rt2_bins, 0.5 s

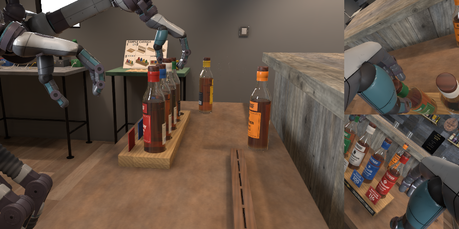R 539 -520 198, 33 8 -94, 91 24 34, 60, tips 21 18 153, 30 98 155, 6 98 155. L 754 -158 234, 0 2 -100, -95 -32 -1, 42, tips 21 -27 153, 29 -89 155, 6 -90 155. Camera 765 -1247 335, -1 97 -25, 100 1 0

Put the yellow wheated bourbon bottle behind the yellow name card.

0 128 128 128 128 128 128 126 128 128 128 128 128 128 128 128 128 128 128 128 128 128 128 126 128 133 128 128 124 128 128 124 128
